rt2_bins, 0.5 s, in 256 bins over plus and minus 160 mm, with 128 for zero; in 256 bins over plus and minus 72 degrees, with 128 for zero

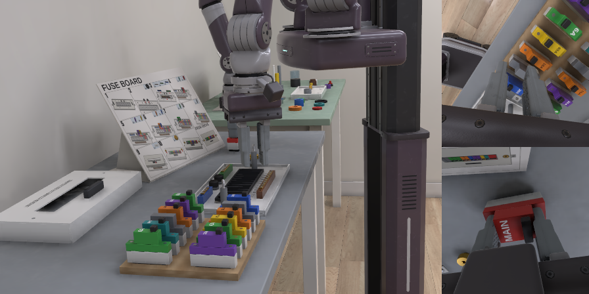R 263 -277 59, 0 0 -100, -41 -91 0, 45. L 283 510 169, 0 0 -100, 99 14 0, 23. Base. Camera 378 1518 427, -3 -97 -22, -100 5 -6

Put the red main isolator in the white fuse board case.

0 128 131 146 128 128 127 161 128 128 128 128 128 128 192 128 128 128
